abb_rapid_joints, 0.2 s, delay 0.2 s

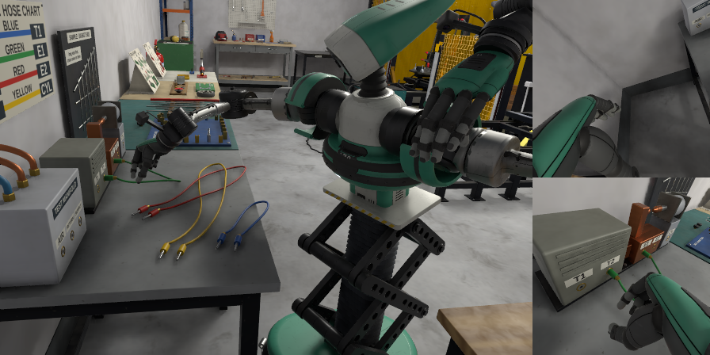R joints 78 71 -67 113 39 -97 133, 556 -402 84, 43 2 -90, 3 -100 -1, 13, tips 15 27 124, 15 67 126, 7 44 74, -10 40 66, -21 39 60. L joints 134 92 -63 123 102 -108 34, 338 351 362, 0 0 -100, -100 0 0, 96, tips 15 12 123, 21 -106 124, 4 -106 125, -13 -107 122, -28 -104 102. Torso joints 176. Base. Camera 880 645 520, -56 -74 -38, -81 58 5
T_ROB_R: MoveAbsJ [77.5,71.1,-67.5,112.5,38.9,-96.9,133.2], vmax, fine, tool0;
T_ROB_R: g_MoveTo 13.0;
T_ROB_R: Set_thumb [15.1,27.1,124.4];
T_ROB_R: Set_index [15.4,66.5,125.7];
T_ROB_R: Set_middle [6.6,43.6,74.0];
T_ROB_R: Set_ring [-9.6,40.4,65.8];
T_ROB_R: Set_little [-21.1,38.8,59.6];
T_ROB_L: MoveAbsJ [133.7,91.7,-62.9,123.3,102.4,-107.9,33.7], vmax, fine, tool0;
T_ROB_L: g_MoveTo 96.0;
T_ROB_L: Set_thumb [15.0,12.0,123.1];
T_ROB_L: Set_index [21.1,-105.7,124.2];
T_ROB_L: Set_middle [4.0,-106.2,125.3];
T_ROB_L: Set_ring [-12.6,-106.9,121.5];
T_ROB_L: Set_little [-28.1,-104.4,102.2];
Set_torso [175.8];
Set_base [0.0,0.0,0.0];

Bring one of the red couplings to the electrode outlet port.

T_ROB_R: MoveAbsJ [79.4,69.3,-70.5,115.6,38.3,-94.7,124.5], vmax, fine, tool0;
T_ROB_R: g_MoveTo 12.6;
T_ROB_R: Set_thumb [15.2,27.0,124.4];
T_ROB_R: Set_index [15.3,66.7,125.7];
T_ROB_R: Set_middle [6.6,43.5,73.6];
T_ROB_R: Set_ring [-9.6,40.4,65.7];
T_ROB_R: Set_little [-21.4,39.0,58.7];
T_ROB_L: MoveAbsJ [133.6,91.7,-63.0,123.4,102.3,-107.7,33.6], vmax, fine, tool0;
